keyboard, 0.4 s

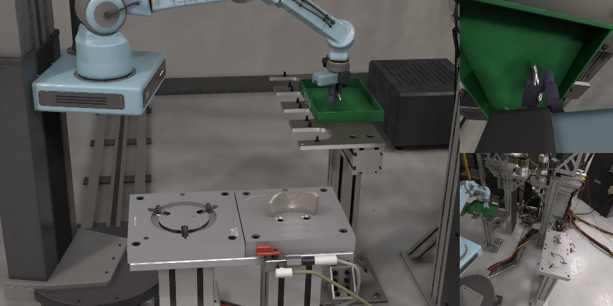R 322 797 2146, 0 100 0, -89 0 -46, 12. Base. Camera 1508, 0 42 91, 100 0 0

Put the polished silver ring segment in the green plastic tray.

> f3 x12
